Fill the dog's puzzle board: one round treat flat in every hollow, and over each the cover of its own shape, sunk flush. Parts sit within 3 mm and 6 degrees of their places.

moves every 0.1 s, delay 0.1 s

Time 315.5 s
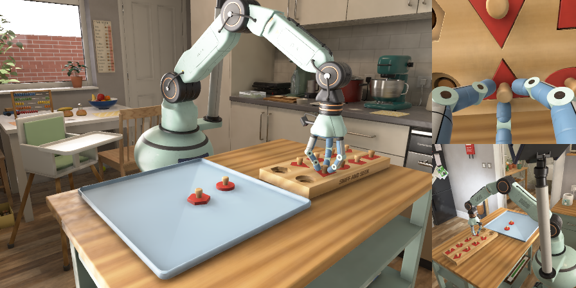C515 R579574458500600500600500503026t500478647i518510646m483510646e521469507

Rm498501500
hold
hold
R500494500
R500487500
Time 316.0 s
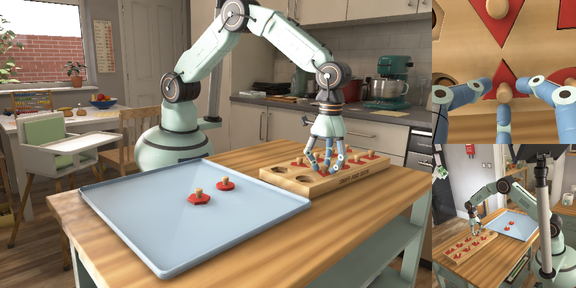C515 R578574458500600500600500503033t500476647i521512647m479512646e521469507

R495481499
R486480498
R472484496500499500500
R459489494
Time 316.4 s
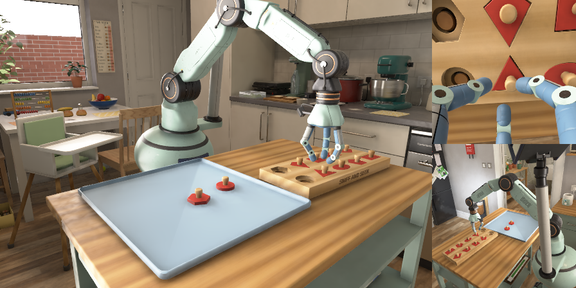C515 R572566457501600500600499503033t500476647i521512647m479512646e515462509

R452494494500499501500
R449498496500499501500
R448500497500499501500
R448501496500499501500
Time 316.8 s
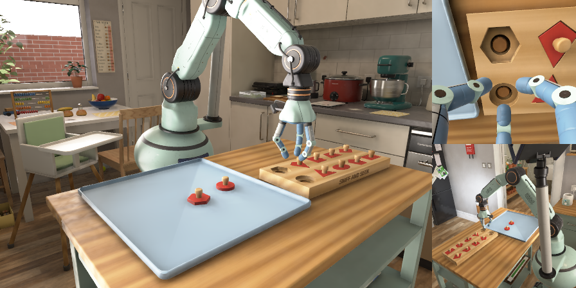C515 R553564455500600500600500505033t500476647i521512647m479512646e507455511

R448501495500499501500
R449501494500498500500
R449499493
R450498494500499501500
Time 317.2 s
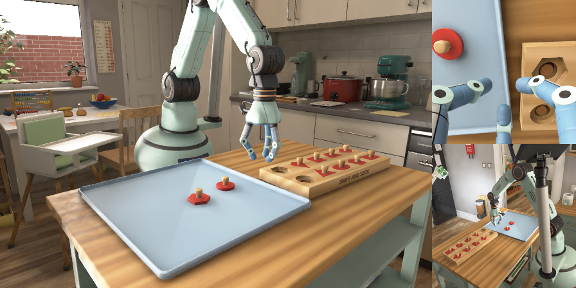C515 R528564453501600500600499507033t500476647i521512647m479512646e494448513

R453502494
R458508494500499501500
R470514495
R481518498
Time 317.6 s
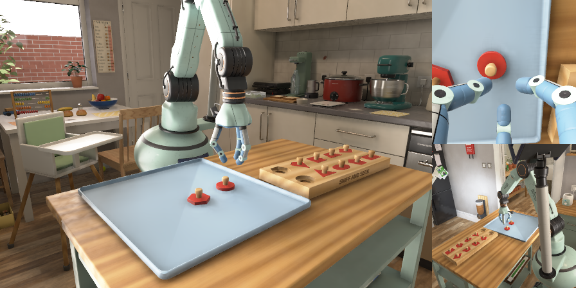C515 R510567450501600500600499508033t500476647i521512647m479512646e488447512

R492517499
R497513499
R499507500
hold
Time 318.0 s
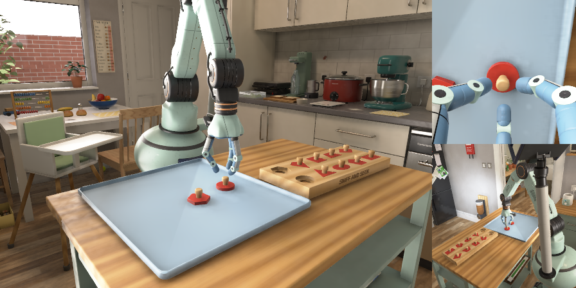C515 R507573450500600500600500508033t500476647i521512647m479512646e488449509

hold
R501505499
R500510498
R500512498
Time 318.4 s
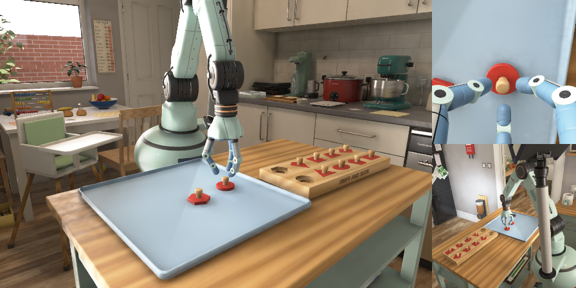C515 R508575450500600500600500508033t500476647i521512647m479512646e488449508

R500512498
R500509499
R500505499
R500503500
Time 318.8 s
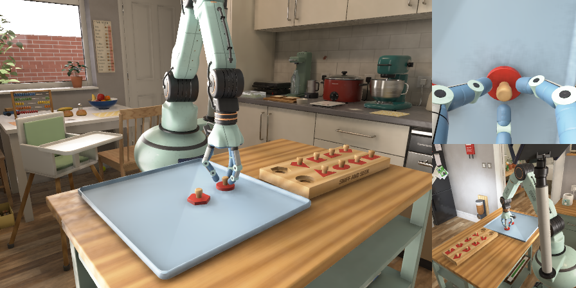C515 R507579449500600500600500508033t500476647i521512647m479512646e489452505

hold
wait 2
Rt500505500i496497500m504498500
hold
Rt500505500i496497500m504498500
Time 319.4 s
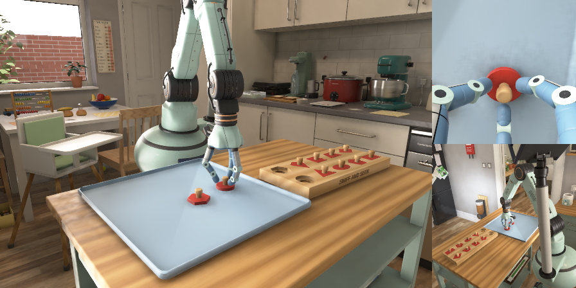C515 R507580449500600500600500508031t500477647i520512647m480512646e489452505

Rt500505500i495497500m504498500
Rt500505500i495498500m504498500
Rt500505500i495498500m504498500
Rt500505500i495497500m504498500
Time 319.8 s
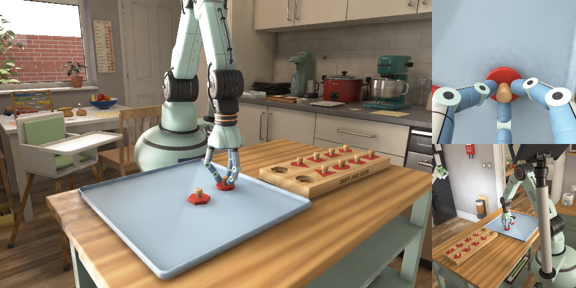C515 R507580449500600500600500508017t500484647i514508647m485509647e489452505

Rt500502499i497498499m502499499
R500500500t500505497i492495495m507496496
Rt500509495i487493492m512493493
Rt500511494i486492491m514492492
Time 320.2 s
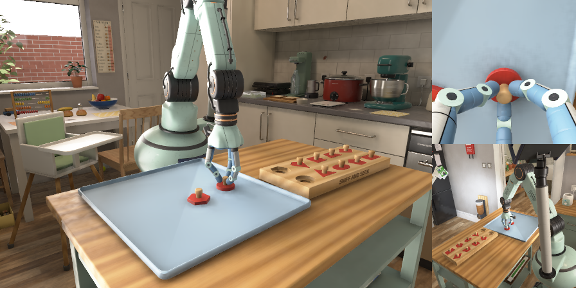C515 R507579449500600500600500508014t500485647i513507647m486508646e489452505

hold
Rt500510495i488492493
hold
hold
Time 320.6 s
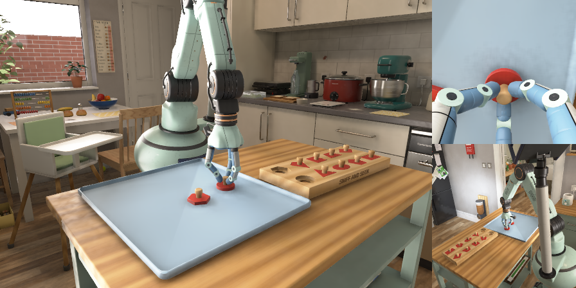C515 R507580449500600500600500508013t500486646i512507646m486508646e489452505

R500494500
R500487500
R500479500
R502473500500499500500
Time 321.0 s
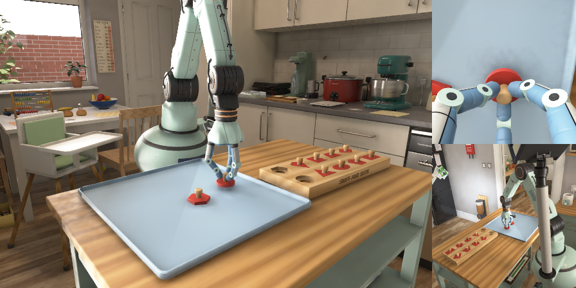C515 R507576449500600500600500508013t500486646i512507646m486508646e489451506

R511471500
R523472499501498500500
R536480498501496500500
R546490498500495500500
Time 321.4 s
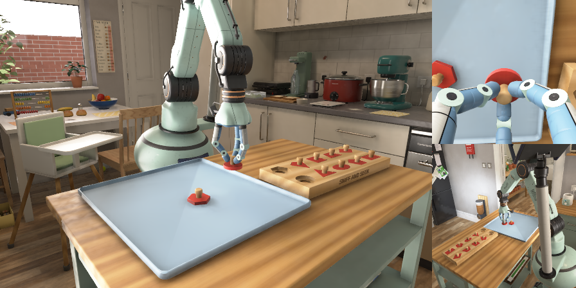C515 R514563449500600500599500511013t500486646i512507646m486508646e488447512

R551497498500495500500
R555499497500495500500
R554499496500496500500
R550499495500496499500
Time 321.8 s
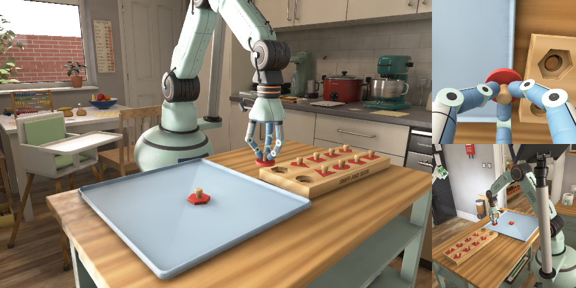C515 R537562448499600500598501518013t500486646i512507646m486508646e497451510

R546501496500496499500
R542503497500496499500
R534508498500497499500
R524513499500497499500
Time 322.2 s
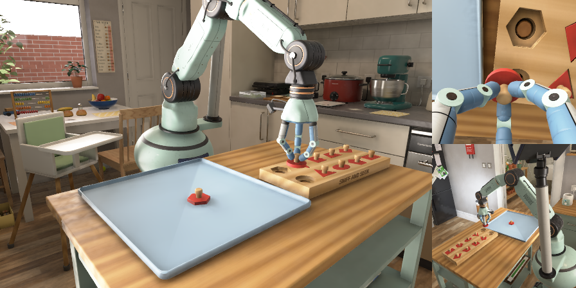C515 R556563446499600500597501524013t500486646i512507646m486508646e507459506

R513515500
R504513499
R499510500
R498506501
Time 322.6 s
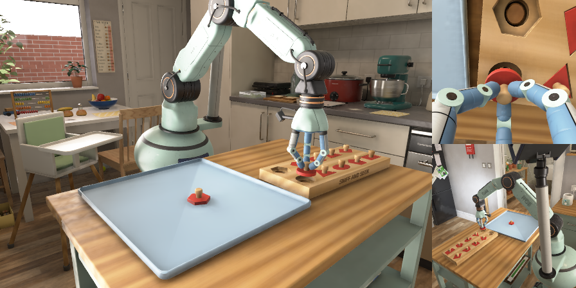C515 R561568446500600500597500526013t500486646i512507646m486508646e512464504

R499504501
R500503501
R500502500
R500502500
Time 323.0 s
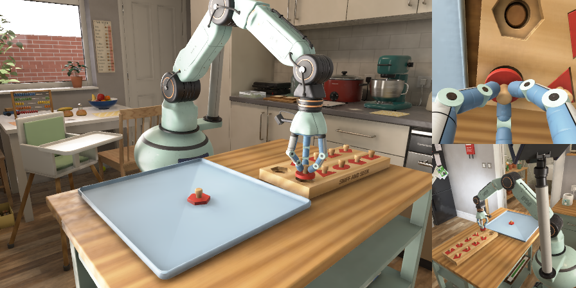C515 R561570446500600500597500526013t500486646i512507646m486508646e512464503

hold
R501501501
hold
hold
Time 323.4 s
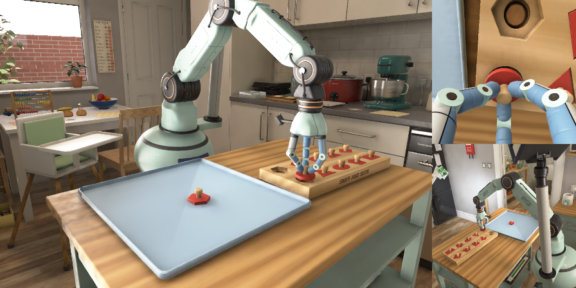C515 R561571447500600500597500526013t500486646i512507646m486508646e512464503

hold
R500501500i487493493
R500502500
R501502500
hold
R501501500
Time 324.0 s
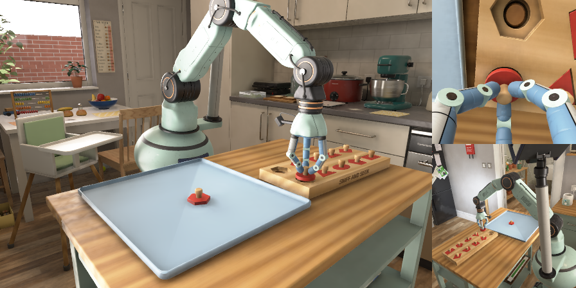C515 R561571447500600500597500526013t500486646i512507646m486508646e512465503

hold
hold
hold
R500501499
hold
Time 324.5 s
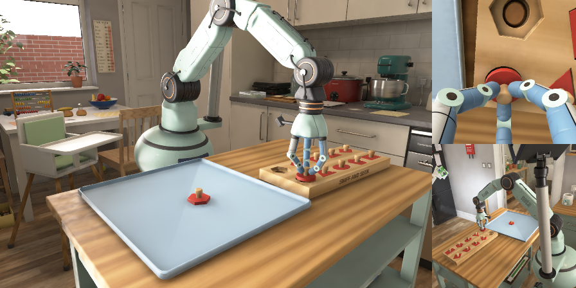C515 R562572446500600500597500526013t500486646i512507646m486508646e512465503

hold
hold
R499501500
hold
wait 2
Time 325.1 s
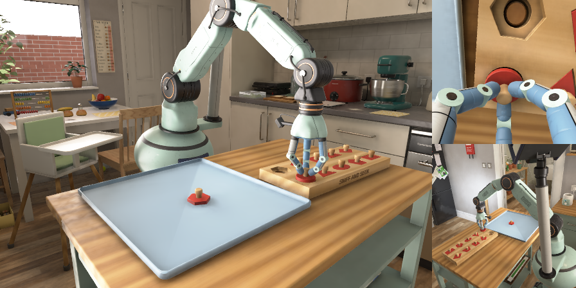C515 R561572446500600500597500526013t500486646i512507646m486508646e512465503

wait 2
R500501500
R501503500
R501503500
R501504500
R500503500
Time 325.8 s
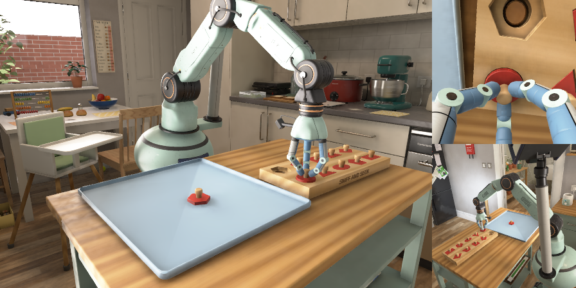C515 R562574446500600500597500526013t500486646i512507646m486508646e513466502

R500503500
hold
R500502500
R500501500
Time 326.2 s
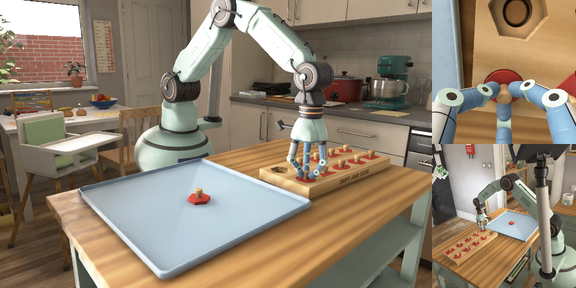C515 R562574446500600500597500526013t500486646i512507646m486508646e513466502

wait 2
Rt500505498i494496497m507496497
Rt500501500i499500500m501500500
Rt500498500i502501500m498501500
Rt500496500i503502500m496502500
Rt500491500i508505500m493504500
Rt500491500i508504500m493504500
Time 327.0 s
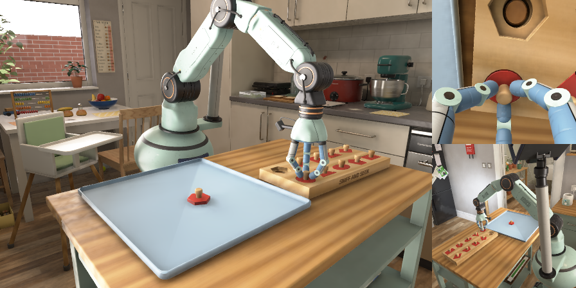C515 R562575446500600500597500526020t500483646i515509647m483509646e513466502

Rt500494500i506503500m496502500
Rt500498500i502501500
hold
hold
R500495500
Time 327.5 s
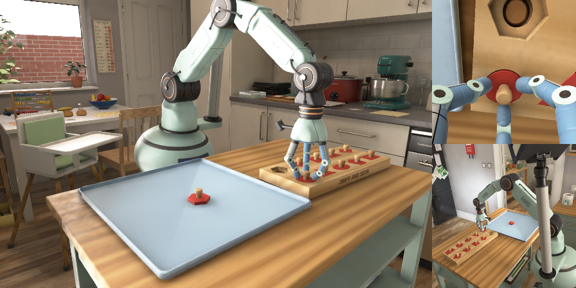C515 R562575446500600500597500526033t500475646i521512647m478512646e513466502

R500489500
R497483499
R492479498
R480482495
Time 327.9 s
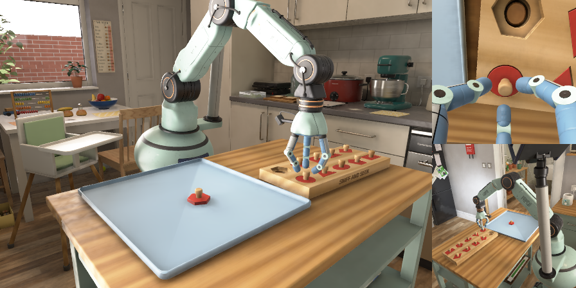C515 R561569446500600500597500526033t500475646i521512647m478512646e512464503

R468487492500501500500
R459494491
R454497491
R452499490
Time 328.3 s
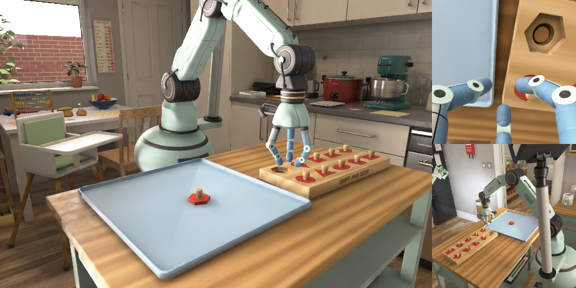C515 R546565443501600500597499525033t500475646i521512647m478512646e505459505

R454500490500501501500
R452502490
R453503490
R451502488
